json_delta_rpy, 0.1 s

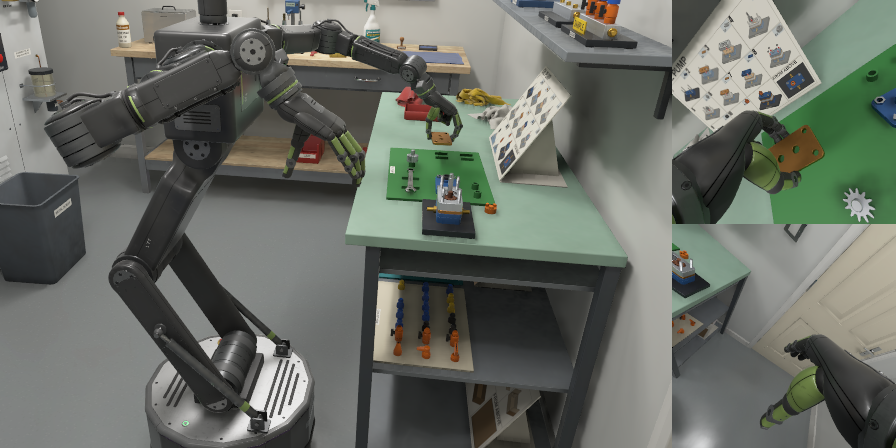R 342 -450 1137, 1 -1 -100, 100 0 1, 96, tips 15 -12 123, 21 106 124, 4 106 125, -13 107 122, -28 104 102. L 589 399 952, -1 1 -100, -100 -8 1, 52, tips 16 -12 124, 24 -79 125, 7 -79 125, -10 -42 56, -22 -41 51. Base. Camera 469 -1342 1489, -10 89 -44, 99 13 2

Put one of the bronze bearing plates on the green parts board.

{"left": {"position": {"x": 1.1, "y": 13.9, "z": -9.2}, "rotation": {"roll": 0.3, "pitch": -0.3, "yaw": -0.7}, "grip": 0.39}}
